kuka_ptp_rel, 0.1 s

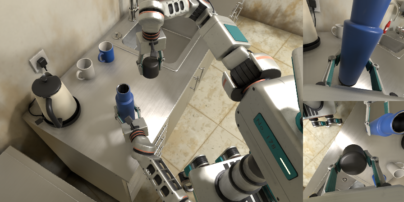R joints 136 77 -107 114 -126 144 -111, 395 -462 252, -1 1 -100, 100 5 -1, 71. L joints 74 -15 -92 58 -60 17 -55, 530 -395 95, 9 -96 -27, -100 -9 1, 71. Torso joints 304. Camera 581 158 990, -17 -52 -84, -96 27 2

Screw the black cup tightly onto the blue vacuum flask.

R: PTP_REL {A1 0.76, A2 -1.60, A3 -0.35, A4 -1.62, A5 0.33, A6 0.43, A7 -3.72}
R: GRIP(61.2)
L: GRIP(61.8)
